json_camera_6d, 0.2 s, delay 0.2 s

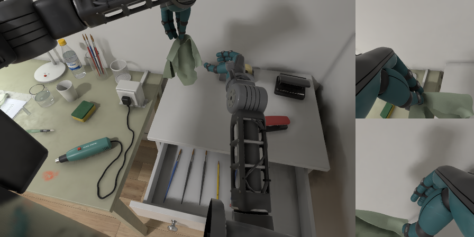R 113 -179 658, -61 -34 71, 74 -56 37, 43, tips 15 18 124, 21 76 125, 4 76 125, -12 76 122. L 5 -256 633, 5 59 80, 47 70 -54, 0, tips 15 -37 126, 21 -50 126, 4 -51 126, -13 -47 122. Base. Camera 1523, -5 -59 -80
{"right": {"position": [0.113, -0.179, 0.658], "rotation": [-0.273, -0.753, -0.599, 0.743, -0.561, 0.366], "gripper": 0.043, "thumb": [0.015, 0.018, 0.124], "index": [0.021, 0.076, 0.125], "middle": [0.004, 0.076, 0.125], "ring": [-0.012, 0.076, 0.122]}, "left": {"position": [0.005, -0.256, 0.633], "rotation": [0.882, -0.402, 0.245, 0.468, 0.698, -0.542], "gripper": 0.000, "thumb": [0.015, -0.037, 0.126], "index": [0.021, -0.050, 0.126], "middle": [0.004, -0.051, 0.126], "ring": [-0.013, -0.047, 0.122]}, "base": [0.000, 0.000, 0.000]}

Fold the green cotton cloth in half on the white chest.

{"right": {"position": [0.082, -0.194, 0.689], "rotation": [-0.273, -0.753, -0.599, 0.743, -0.561, 0.366], "gripper": 0.042, "thumb": [0.015, 0.018, 0.124], "index": [0.021, 0.076, 0.125], "middle": [0.004, 0.076, 0.125], "ring": [-0.012, 0.076, 0.122]}, "left": {"position": [0.005, -0.256, 0.633], "rotation": [0.882, -0.402, 0.245, 0.468, 0.698, -0.542], "gripper": 0.000, "thumb": [0.017, -0.057, 0.119], "index": [0.020, -0.041, 0.122], "middle": [0.004, -0.046, 0.123], "ring": [-0.013, -0.047, 0.122]}, "base": [0.000, 0.000, 0.000]}
